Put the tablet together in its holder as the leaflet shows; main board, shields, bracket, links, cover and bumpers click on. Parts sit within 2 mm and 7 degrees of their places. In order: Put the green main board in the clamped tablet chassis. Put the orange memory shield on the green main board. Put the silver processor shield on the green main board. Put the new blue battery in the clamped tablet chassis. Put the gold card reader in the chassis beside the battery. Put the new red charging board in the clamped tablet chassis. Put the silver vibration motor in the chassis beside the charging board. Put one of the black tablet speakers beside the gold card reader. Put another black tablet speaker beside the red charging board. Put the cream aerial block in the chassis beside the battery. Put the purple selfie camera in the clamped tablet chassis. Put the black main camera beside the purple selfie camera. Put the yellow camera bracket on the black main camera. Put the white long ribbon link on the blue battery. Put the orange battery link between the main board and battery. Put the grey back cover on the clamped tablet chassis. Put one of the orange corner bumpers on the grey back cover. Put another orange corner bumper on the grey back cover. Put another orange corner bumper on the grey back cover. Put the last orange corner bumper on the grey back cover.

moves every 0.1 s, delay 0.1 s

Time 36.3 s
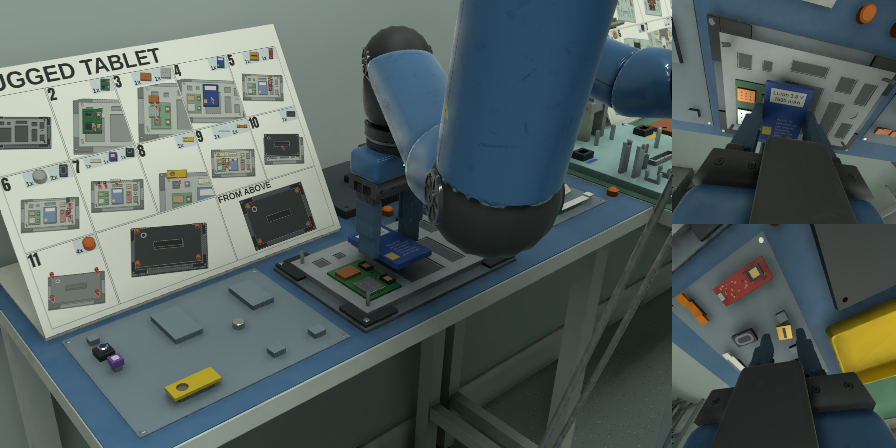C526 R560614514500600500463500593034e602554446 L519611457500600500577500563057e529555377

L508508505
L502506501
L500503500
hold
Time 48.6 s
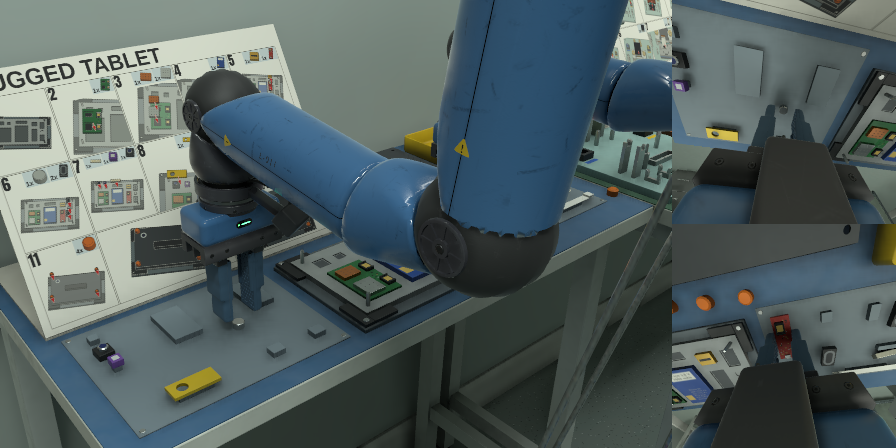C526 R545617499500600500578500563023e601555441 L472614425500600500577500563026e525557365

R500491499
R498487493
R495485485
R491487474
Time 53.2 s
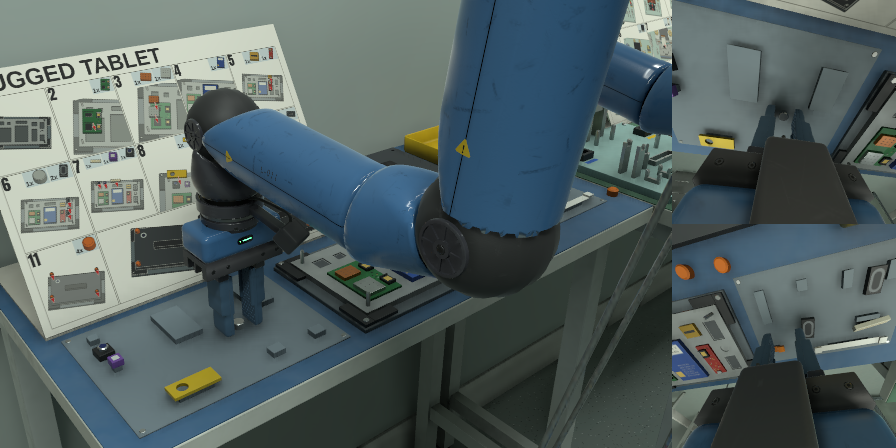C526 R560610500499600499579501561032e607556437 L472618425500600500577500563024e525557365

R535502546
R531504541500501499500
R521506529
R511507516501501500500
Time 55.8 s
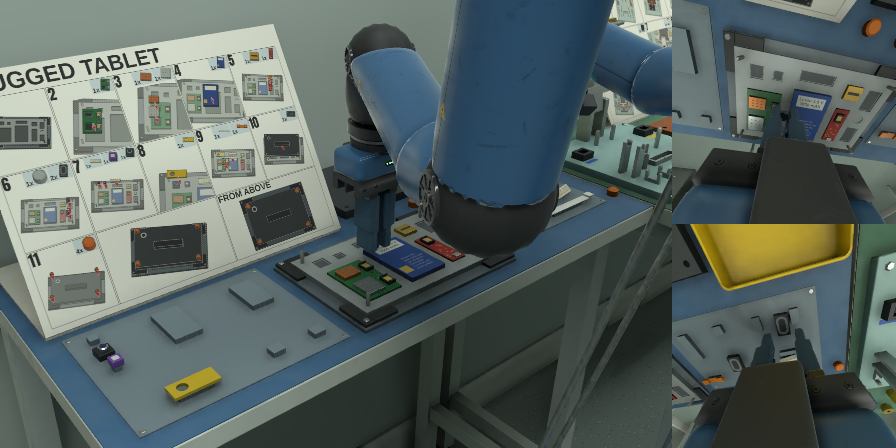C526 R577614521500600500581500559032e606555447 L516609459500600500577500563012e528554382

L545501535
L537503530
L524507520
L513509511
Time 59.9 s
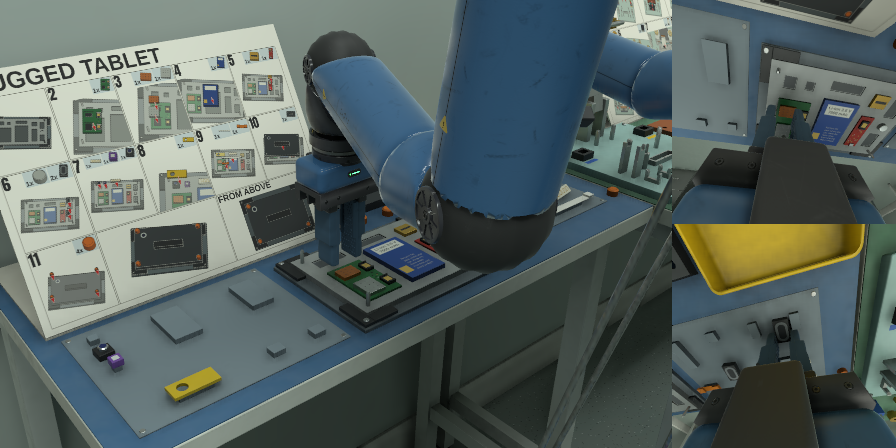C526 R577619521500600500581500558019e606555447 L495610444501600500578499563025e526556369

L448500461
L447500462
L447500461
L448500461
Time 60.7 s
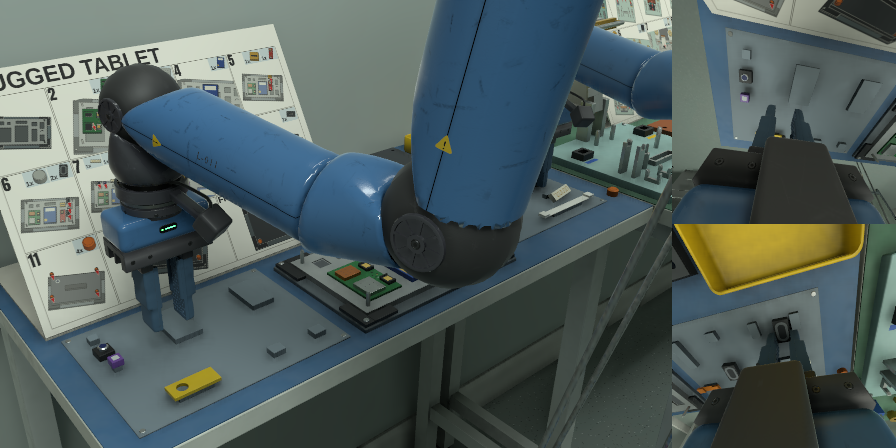C526 R577619521500600500581500558019e606555447 L450610411501600500578499563025e516556368

L480502486
L489505492
L495505497
L498503499
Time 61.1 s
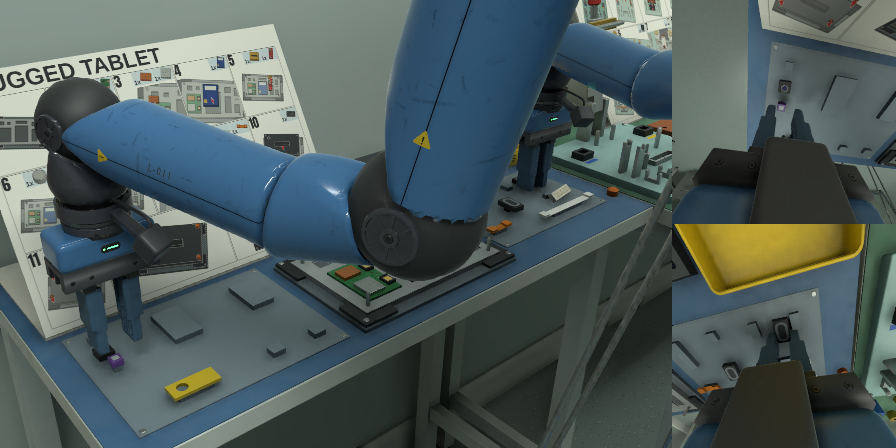C526 R577619521500600500581500558019e606555447 L443611405500600500578500563025e513555368

L500502500
hold
hold
hold
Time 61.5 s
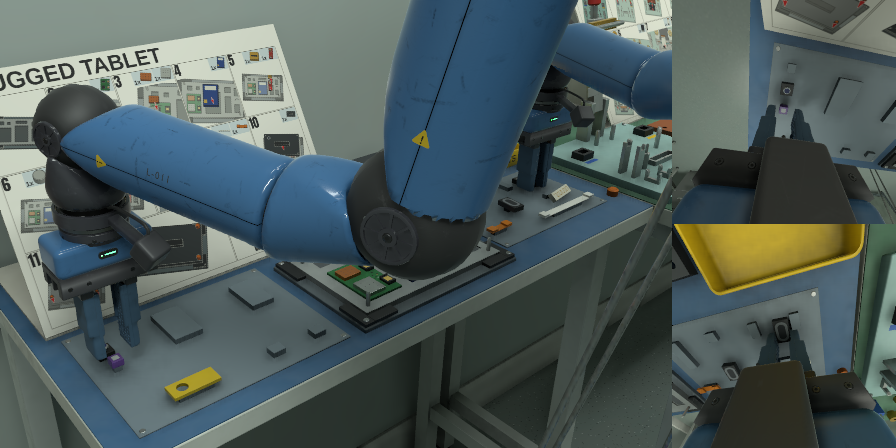C526 R577619521500600500581500558019e606555447 L443612406500600500578500563025e513555368

R500495499
R500490499
R500485500
R500482499
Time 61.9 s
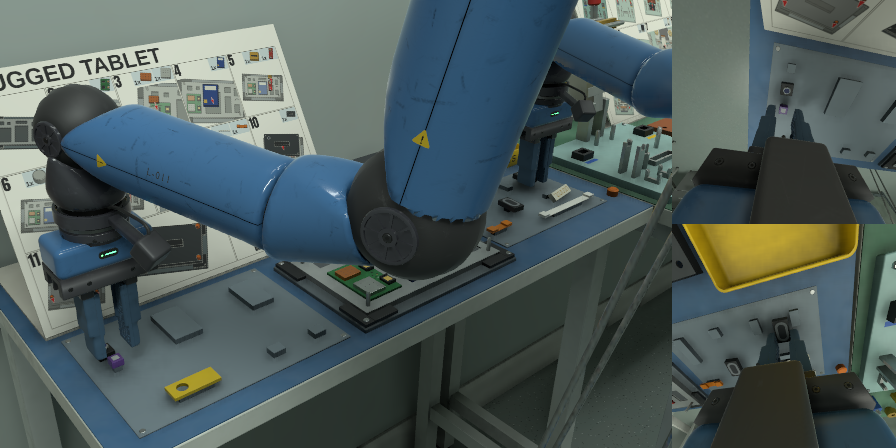C526 R577615521500600500581500558019e606555447 L443612406500600500578500563025e513555368

R495484495
R488488488500499500500
R477493476
R466497465500499500500
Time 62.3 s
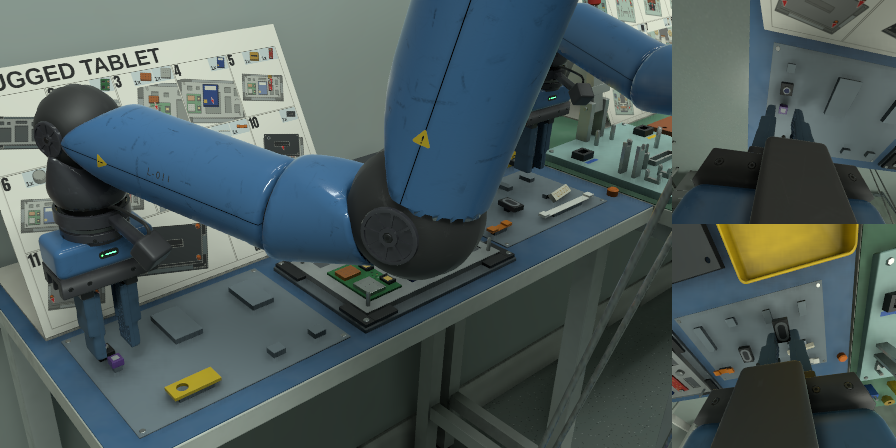C526 R571609516500600500581500559019e606555444 L443612406500600500578500563025e513555368

R460499459500498500500
R457500457499498500500
R456500456499498501500
R457500457499498501500
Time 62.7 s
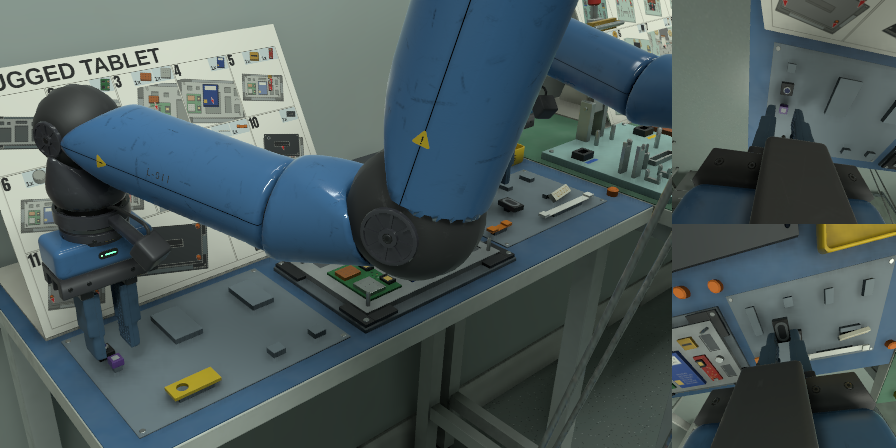C526 R552609497500600500579500561019e605556437 L443612405500600500578500563025e513555368

R458500458499498501500
R461501461
R471502470500499501500
R481504481
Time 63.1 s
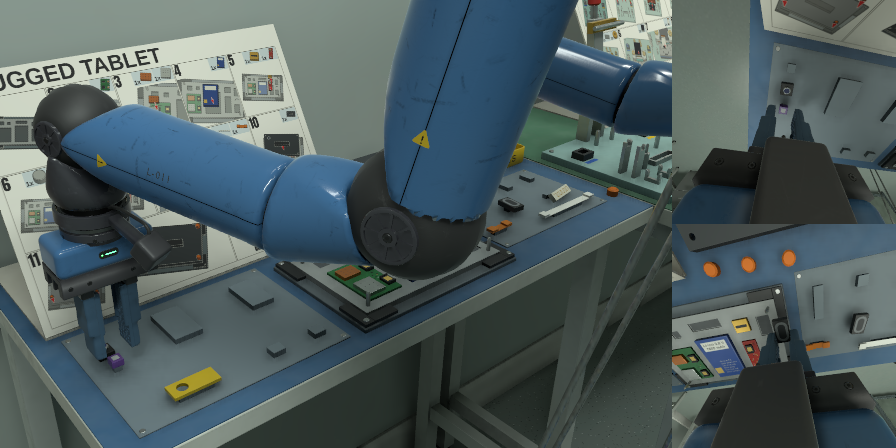C526 R536609481500600500578500563019e602556436 L443612406500600500578500563025e513555368

R491507492
R498509498
R500508500
R500506500
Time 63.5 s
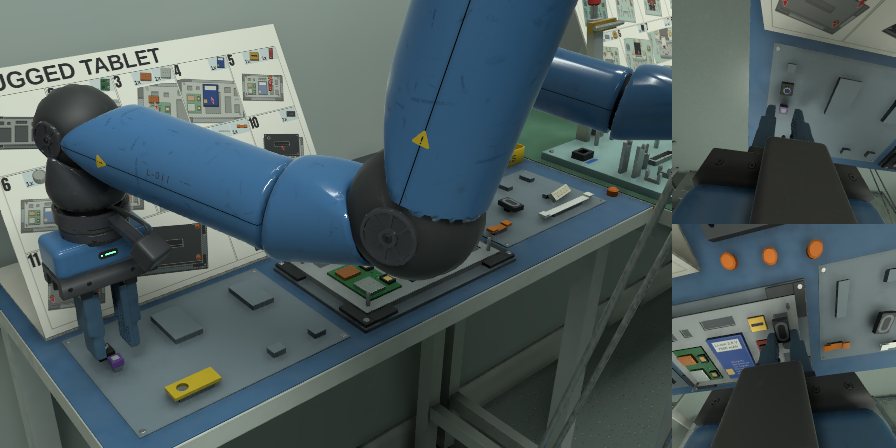C526 R534613479500600500577500563019e601556435 L443612406500600500578500563025e513555368

hold
hold
hold
hold
R500502500
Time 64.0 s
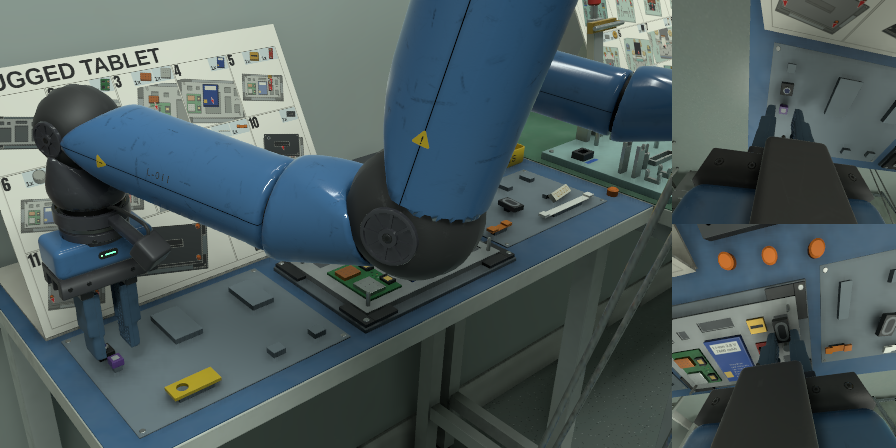C526 R533613479499600500577500563019e601556435 L443612406500600500578500563025e513555368

R500503500
R500503500
R501503500
R501503500
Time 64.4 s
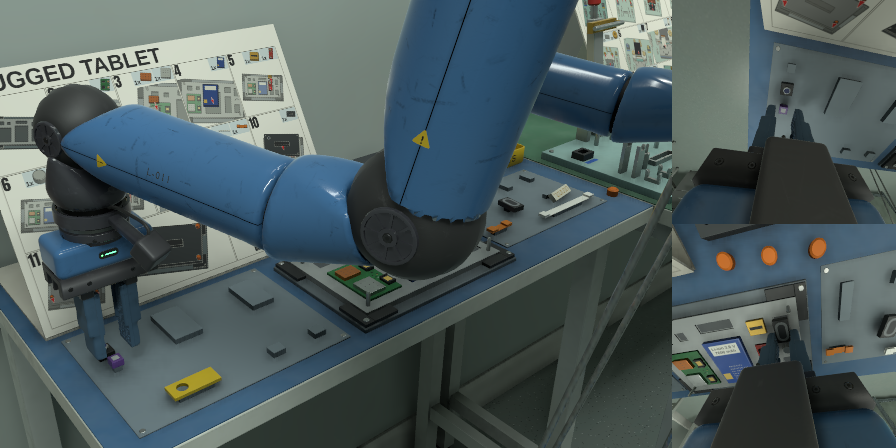C526 R533615479499600500577500563019e601556435 L443612406500600500578500563025e513555368

R500503500
R500502500
R500501500
R500501500
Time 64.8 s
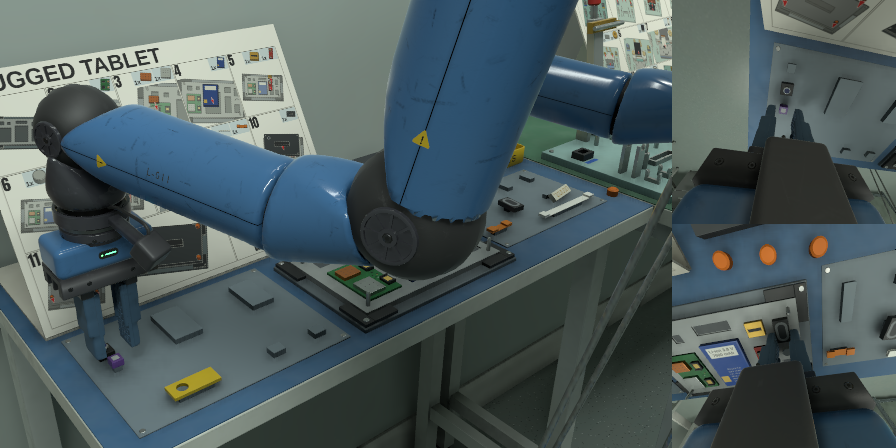C526 R533616479499600500577500563019e601556435 L443612406500600500578500563025e513555368

hold
hold
R500500500500500500510
R500500500500500500504
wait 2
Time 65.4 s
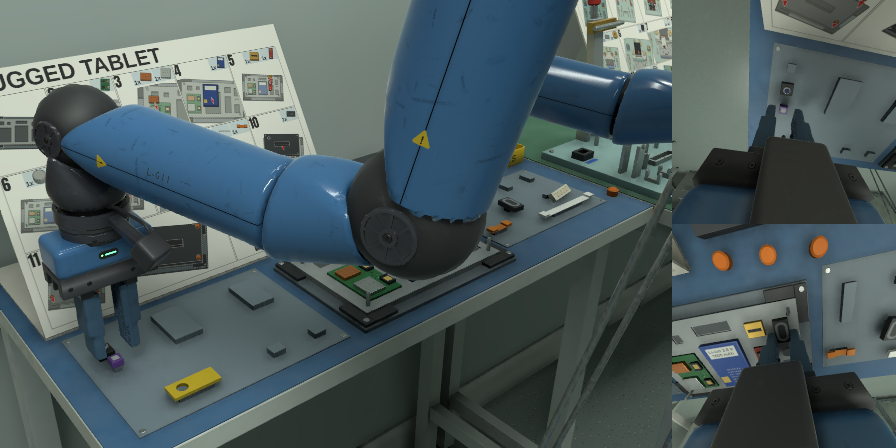C526 R533616479499600500577500563026e601556435 L443612406500600500578500563025e513555368

hold
hold
hold
hold
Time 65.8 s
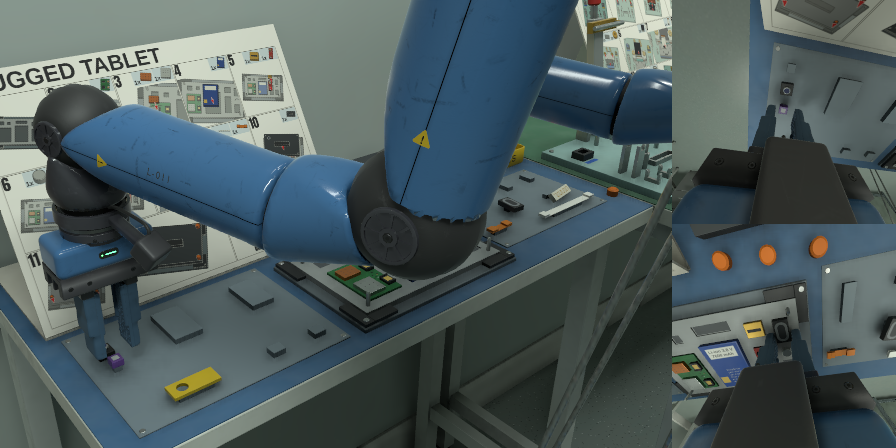C526 R533616479499600500577500563023e601556435 L443612406500600500578500563025e513555368

hold
R501495500
R502490501500500500509
R511487508500501500500
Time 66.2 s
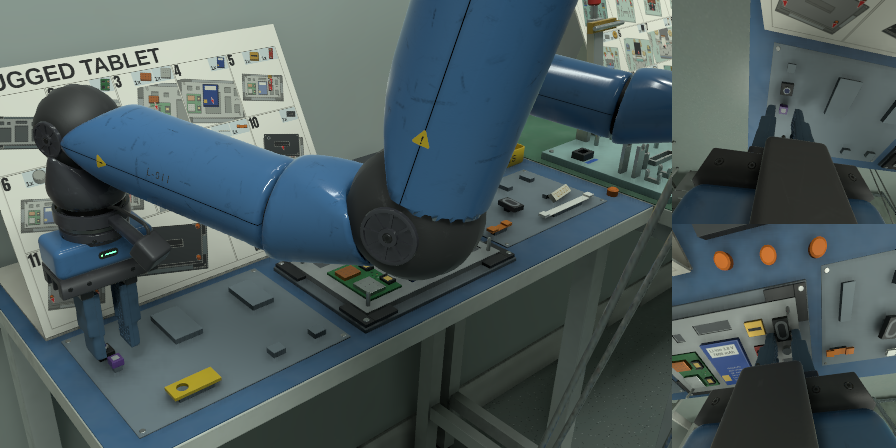C526 R534614479499600500577500563023e601556435 L443612406500600500578500563025e513555368

R522486515500502499500
R532490523500503500500
R539496528500504500500
R542499530500504499500
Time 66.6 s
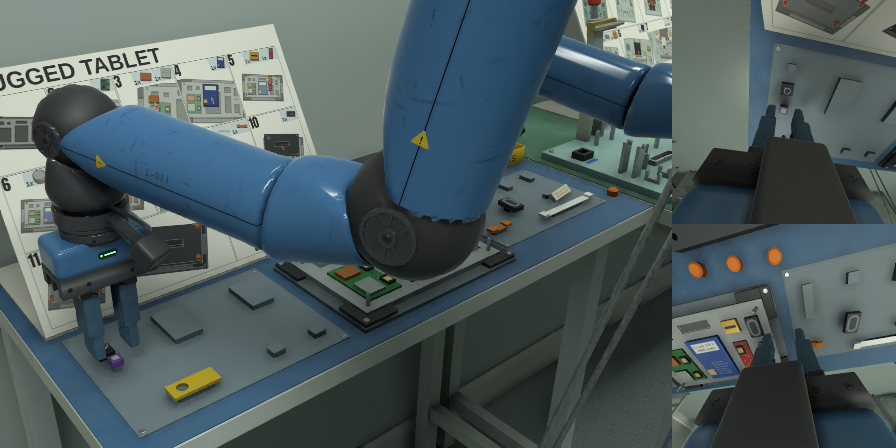C526 R547610488499600500580501560032e606557434 L443612406500600500578500563025e513555368

R541500530500504499500
R535503525500503499500
R527505519500502499500
R515506511
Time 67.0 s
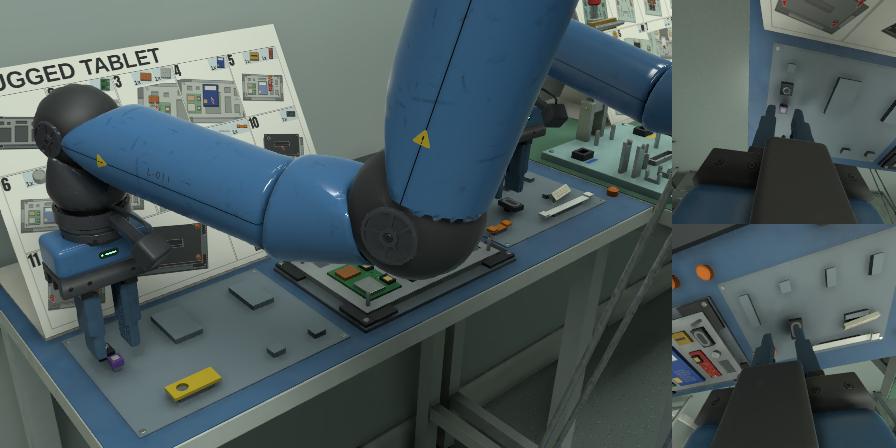C526 R562611499500600499583501556032e609557435 L443612406500600500578500563025e513555368

R505505504501501500500
hold
hold
hold
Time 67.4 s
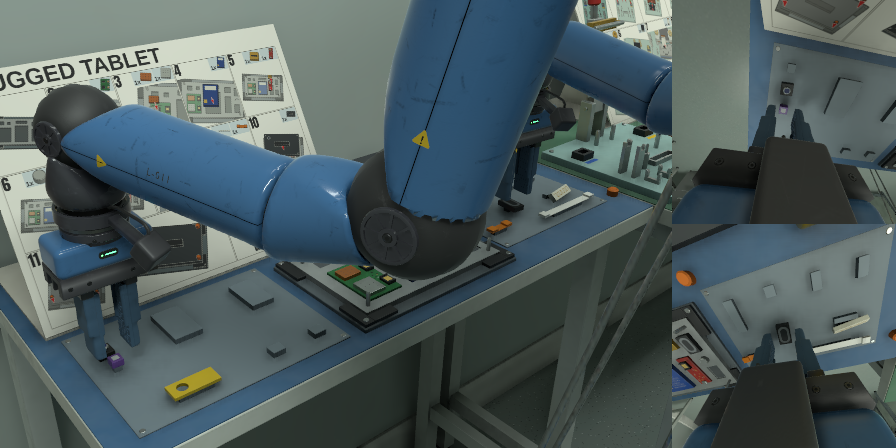C526 R564612500500600500583500555032e609557434 L443612406500600500578500563025e513555368

hold
R500502500
R501505499
R501507499
R500507500
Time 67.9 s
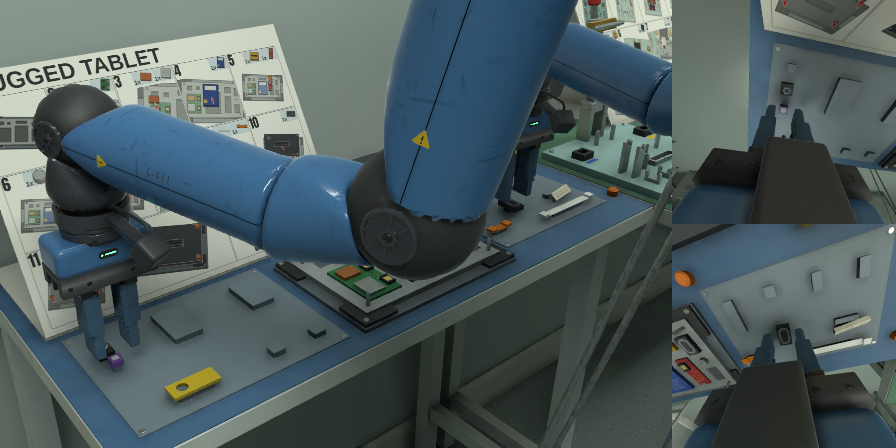C526 R564614500500600500583500555032e609557434 L443612406500600500578500563025e513555368

R500506500500499500500
R500504500
R500503500
R500502500
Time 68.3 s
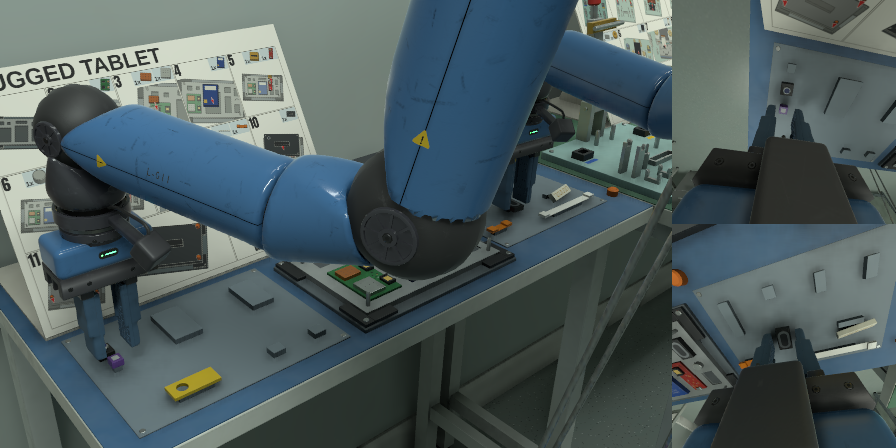C526 R564616500500600500583500556032e609557434 L443612406500600500578500563025e513555368

hold
hold
R500500500500500500468
hold
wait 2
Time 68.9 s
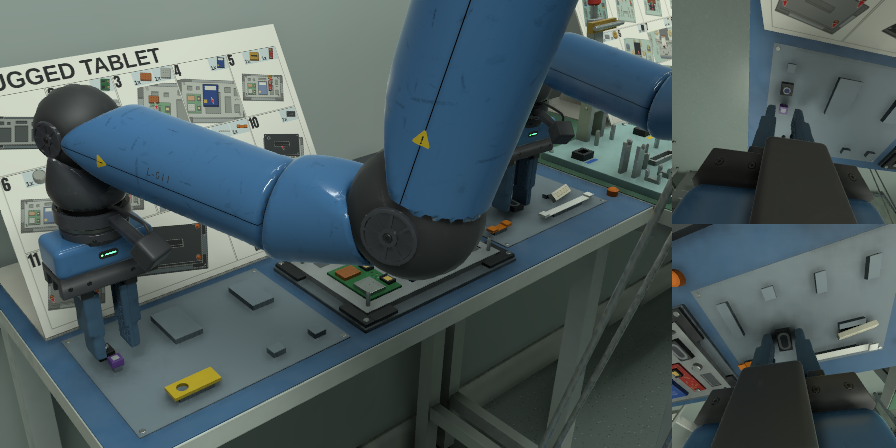C526 R564617500500600500583500556032e609557434 L443612406500600500578500563025e513555368

hold
hold
hold
hold
R500496500
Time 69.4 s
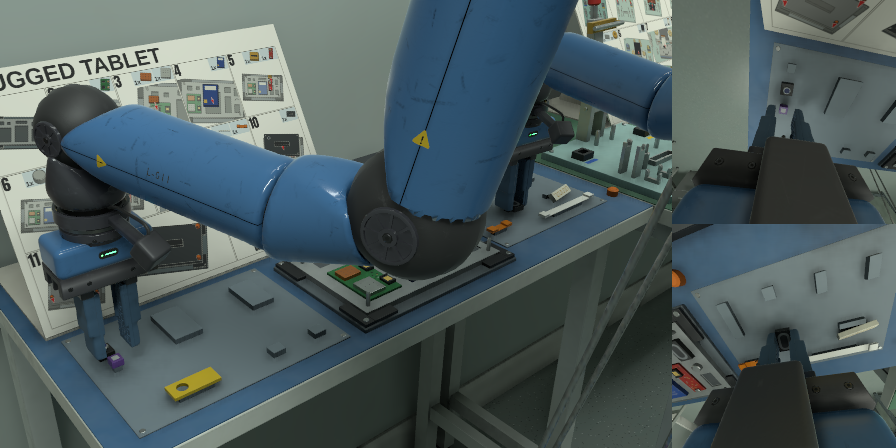C526 R564617500500600500583500556019e609557434 L443612406500600500578500563025e513555368

R500491498
R496487493
R491484486500499500500
R484486475500498500500
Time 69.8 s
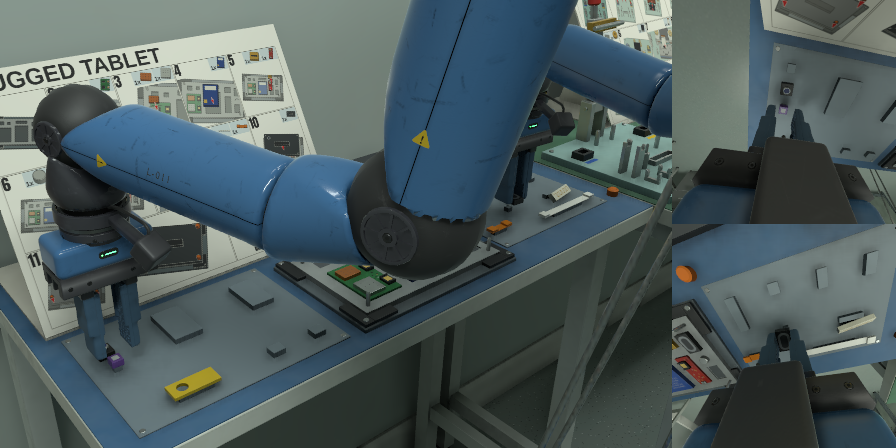C526 R562611497500600500582500557019e610557433 L443612406500600500578500563025e513555368

R478491465500497500500
R475496460499497500500
R474499460499497500500
R474502461499496500500
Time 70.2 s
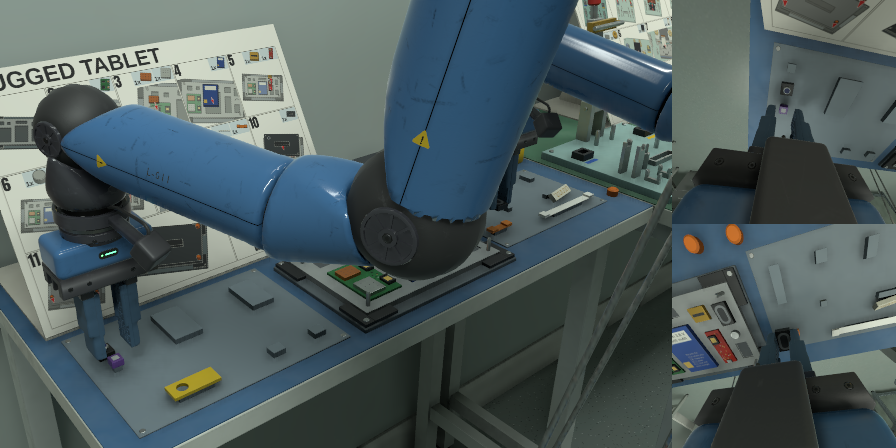C526 R551609481501600500580499560019e612557429 L443612405500600500578500563025e513555368

R476505463499496501500
R482508472
R489509483500499500500
R495507492
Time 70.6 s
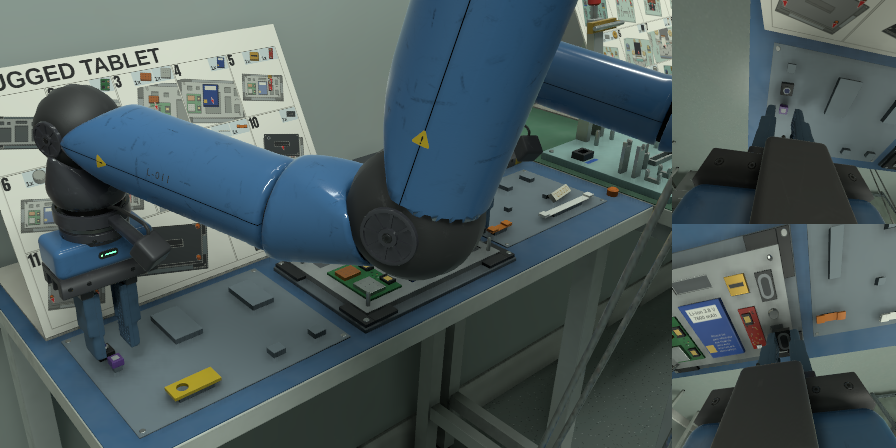C526 R543612468501600500577499563019e612557428 L443612406500600500578500563025e513555368

R499505498
R500503500
hold
hold
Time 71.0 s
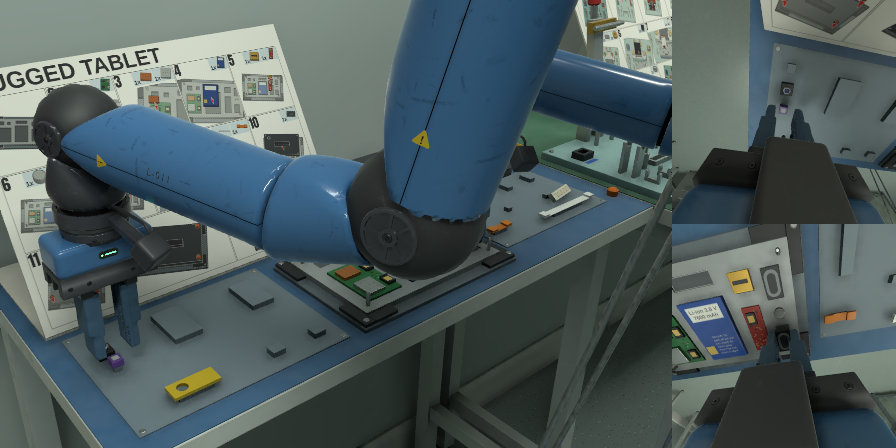C526 R542613468500600500577500563019e612557428 L443612406500600500578500563025e513555368

R500501500
R500503500
R500504500
R500504500
R500503500
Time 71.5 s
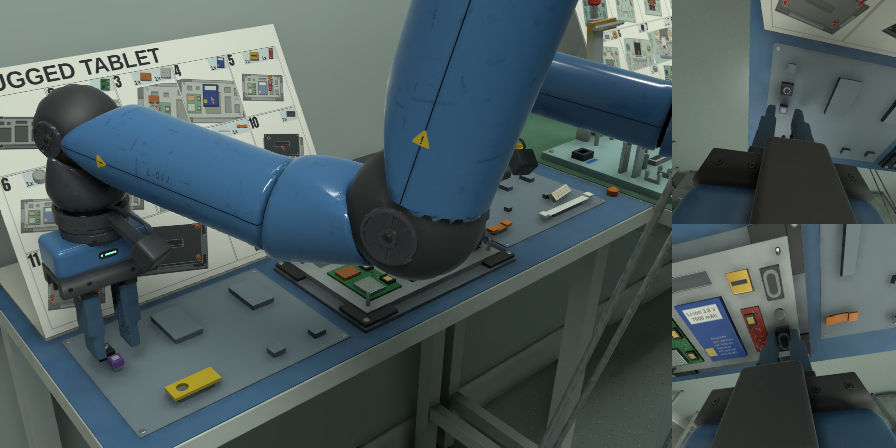C526 R542615468501600500577500563019e612557428 L443612406500600500578500563025e513555368

R500502500
R500502500
R500502500
hold
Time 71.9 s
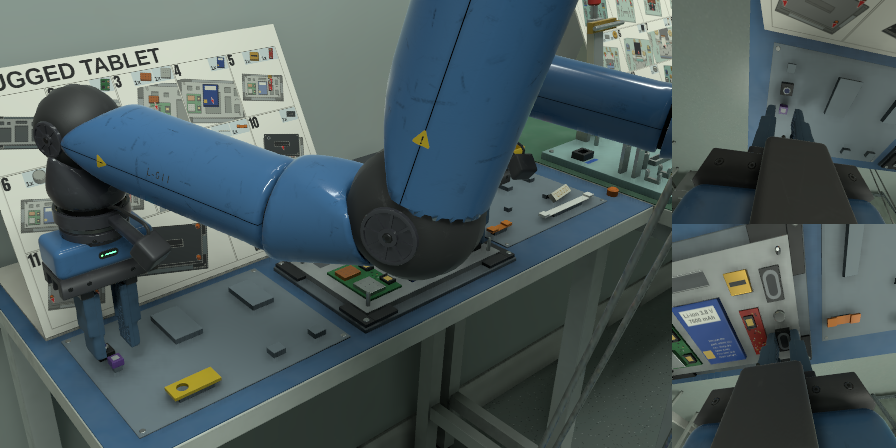C526 R542616468500600500577500563019e612557428 L443612406500600500578500563025e513555368

hold
R500501500500500500510
R500501500500500500504
hold
hold
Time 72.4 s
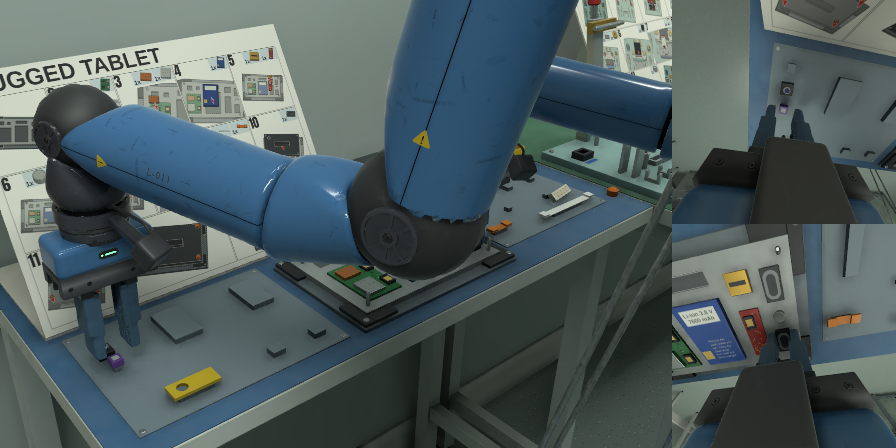C526 R543616468501600500577499563028e612557428 L443612406500600500578500563025e513555368

hold
hold
hold
hold
R500496500
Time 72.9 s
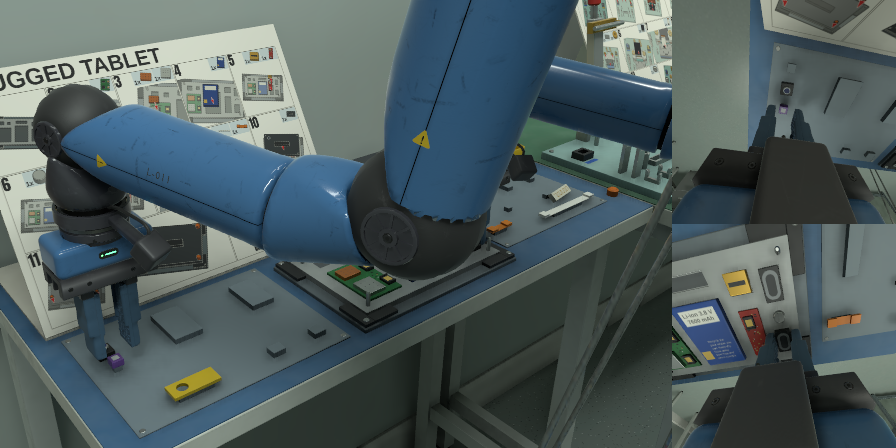C526 R542616468500600500577500563022e612557428 L443612406500600500578500563025e513555368

R501491500500500501540
R504487504501499502500
R510486511503499504500
R520489521506498507500
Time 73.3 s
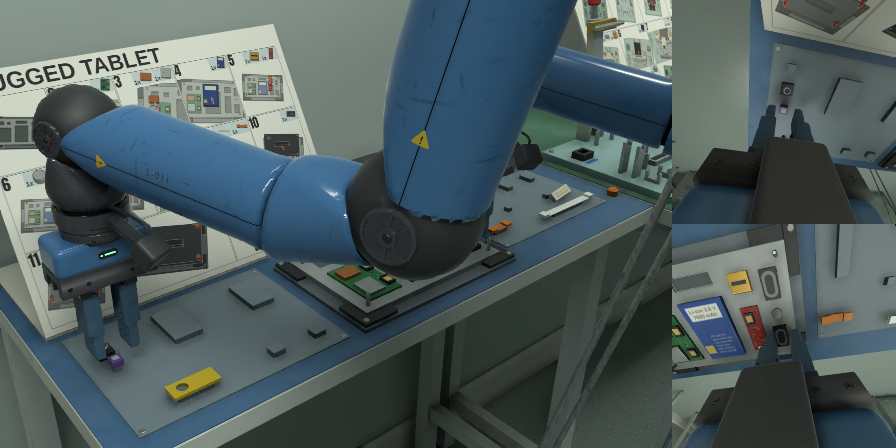C526 R544611470497600502577501564034e614557427 L442612406500600500578500563025e513555368

R530494529509497510500
R536497535511496512500
R538499538513496513500
R539499538514496513500
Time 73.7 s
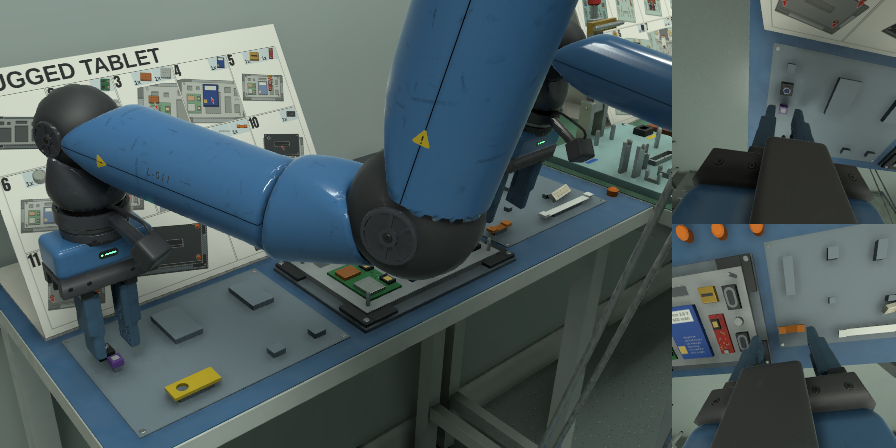C526 R559609485479596517573504569062e625556415 L443612406500600500578500563025e513555368

R539498538514496513500
R539498539514497513500
R531499532512498510500
R516499517
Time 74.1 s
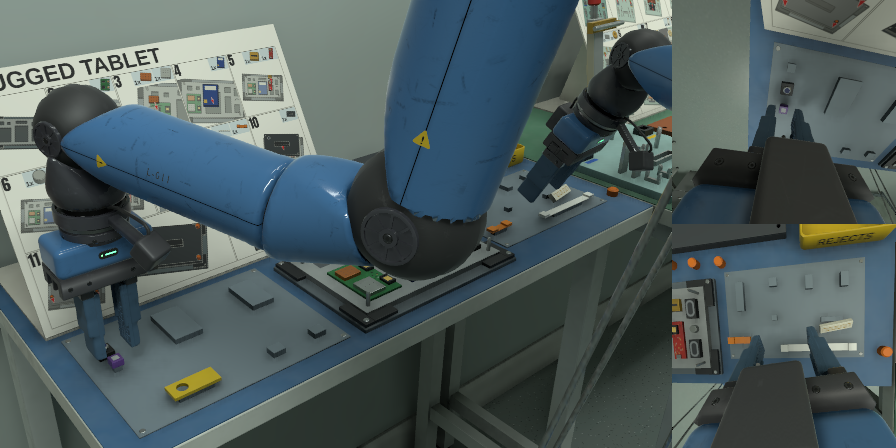C526 R575609500461586533568503573062e621554404 L443612405500600500578500563025e513555368

R505500505502500501500
hold
hold
R503500502500499499500
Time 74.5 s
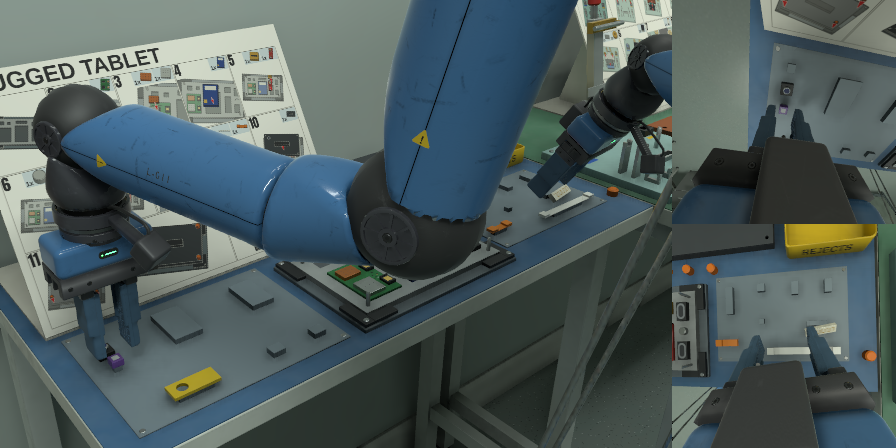C526 R577609501460585534568503573062e620554404 L443612406500600500578500563025e513555368

R506500506499499497500
R511500511497499496500
R515501514497499495500
R517503515497499494500
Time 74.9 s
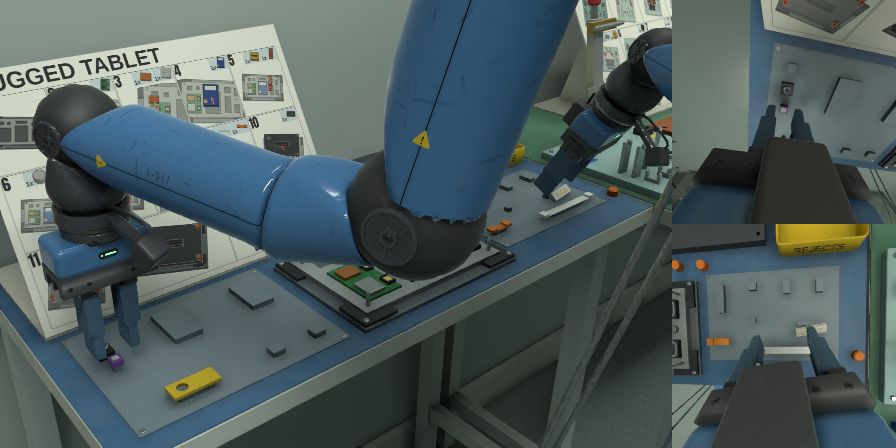C526 R581609505464588531567501574062e618555409 L443612406500600500578500563025e513555368

R517505514496499494500
R513507511497499495500
R509508508498499497500
R504506504
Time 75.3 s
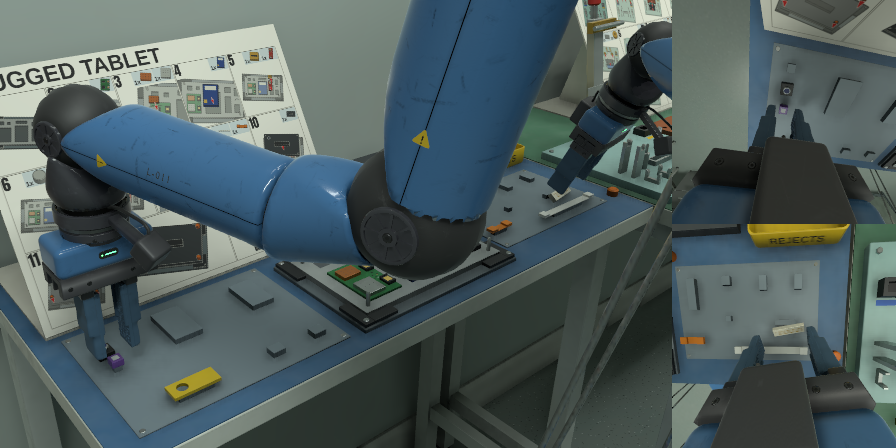C526 R587612510470592526566500576062e616557416 L443612406500600500578500563025e513555368

R501504501
hold
hold
R500500500
hold
